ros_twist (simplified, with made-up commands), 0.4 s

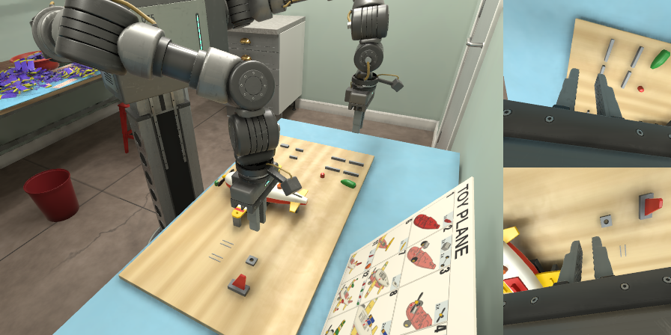R 603 -101 900, 1 0 -100, 38 -92 0, 16. L 502 365 919, 0 0 -100, 39 -92 0, 24. Camera 986 -390 1364, -67 49 -56, 62 79 -4

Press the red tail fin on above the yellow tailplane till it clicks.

right_twist: {linear: {x: 0.116, y: -0.187, z: -0.020}, angular: {x: 0.00, y: 0.02, z: 0.00}}
right_gripper: {position: 0.026}
left_twist: {linear: {x: 0.000, y: 0.000, z: 0.000}, angular: {x: 0.00, y: 0.00, z: 0.00}}
left_gripper: {position: 0.024}
